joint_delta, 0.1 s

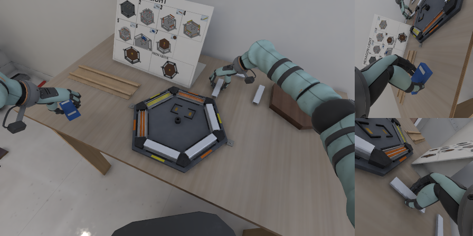R joints 61 48 -42 58 115 -73 -29, 634 -264 13, 1 1 -100, 54 84 1, 23, tips 13 22 104, 18 57 105, 3 58 105. L joints 36 63 -18 111 92 -79 -1, 518 274 89, 25 16 -96, -54 84 0, 31, tips 12 -17 105, 18 -61 105, 3 -61 105. Torso joints 232. Base. Head -8 46. Camera 144 -11 497, 58 -10 -81, -14 -99 2

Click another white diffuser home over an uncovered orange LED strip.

R500500500500500500500499t500498500i500500500m500496500 L500500500500500500500485t501486497i500510498m500505499 B500500500
